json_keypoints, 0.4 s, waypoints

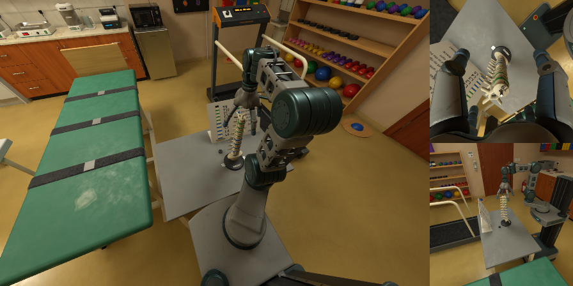R 438 -179 392, 0 0 -100, -1 100 0, 160, tips 0 -93 157, 93 0 157, 0 93 158, -94 0 158. Base. Head -22 52. Camera 10 135 854, 58 -23 -78, -37 -93 0
{"arm": {"points": [438.1, -179.5, 512.0, 439.5, -269.7, 391.9, 436.8, -89.3, 392.0], "thumb": [0.0, -92.7, 157.4], "index": [93.5, 0.0, 157.3], "middle": [0.0, 93.1, 157.6], "ring": [-93.7, 0.0, 157.5]}, "base": [0.0, 0.0, 0.000], "head": [-0.380, 0.899]}

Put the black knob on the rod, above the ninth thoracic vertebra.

{"arm": {"points": [437.8, -179.9, 583.8, 439.1, -270.0, 463.7, 436.5, -89.7, 463.9], "thumb": [0.0, -93.0, 157.3], "index": [93.2, 0.0, 157.4], "middle": [0.0, 93.9, 157.2], "ring": [-93.5, 0.0, 157.6]}}
